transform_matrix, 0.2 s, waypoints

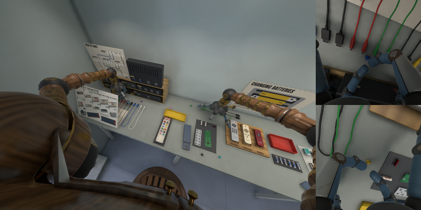R 740 -256 40, 0 1 -100, -90 44 0, 17, tips 0 -19 163, 144 0 159, 0 18 163, -146 0 158. L 675 641 40, 0 0 -100, -90 43 0, 7, tips 0 13 163, 146 0 157, 0 -14 163, -146 0 158. Base. Head 20 52. Camera 109 28 838, 58 21 -79, 34 -94 0
right matrix: -0.444 -0.896 0.000 0.740 -0.896 0.444 0.008 -0.256 -0.007 0.003 -1.000 0.040; gripper: 0.017; thumb: 0.000 -0.019 0.163; index: 0.144 0.000 0.159; middle: 0.000 0.018 0.163; ring: -0.146 0.000 0.158
left matrix: -0.429 -0.903 -0.004 0.675 -0.903 0.429 -0.003 0.641 0.004 0.002 -1.000 0.040; gripper: 0.007; thumb: 0.000 0.013 0.163; index: 0.146 0.000 0.157; middle: 0.000 -0.014 0.163; ring: -0.146 0.000 0.158
base: 0.000 0.000 0.000
head: 0.349 0.900

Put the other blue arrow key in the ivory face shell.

right matrix: -0.444 -0.896 0.000 0.740 -0.896 0.444 0.009 -0.256 -0.008 0.004 -1.000 0.040; index: 0.146 0.000 0.158
left matrix: -0.430 -0.903 -0.003 0.675 -0.903 0.430 -0.001 0.641 0.003 0.002 -1.000 0.039; index: 0.145 0.000 0.157
head: 0.347 0.900
